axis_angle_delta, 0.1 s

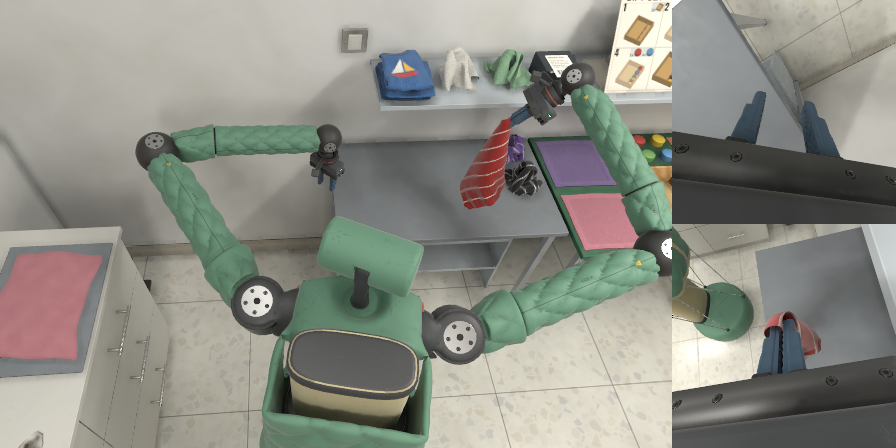R 699 -375 1163, -11 66 -74, 97 22 5, 2. L 641 157 863, 0 1 -100, 50 87 1, 40. Base. Camera -488 7 2120, 61 6 -79, 14 -99 3

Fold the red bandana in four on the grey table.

right position: -0.9 3.7 1.1; rotation: 0.53 0.85 0.00 1.7; gripper: 0.0
left position: 0.0 0.0 0.0
